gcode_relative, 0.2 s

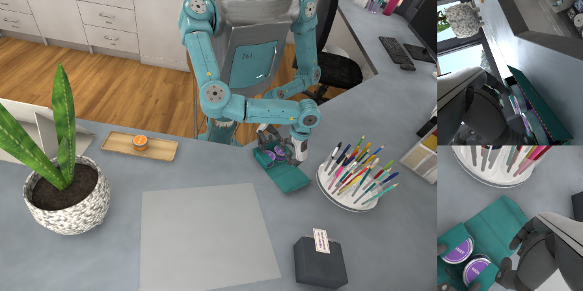R 490 -55 99, -52 -10 -85, 83 16 -53, 8, tips 18 31 107, 18 64 107, 6 43 74. L 413 -28 49, 87 4 -49, -4 100 0, 53, tips 14 -1 124, 15 -94 126, 6 -44 74. Base. Camera 851 -627 773, -54 40 -74, 48 87 12

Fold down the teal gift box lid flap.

T1 G91 G1 X41.6 Y0.1 Z-8.1 A1.2 B-4.6 C0.1 S7.4
T2 G91 G1 X0.0 Y0.0 Z0.0 A0.0 B0.0 C0.0 S51.6
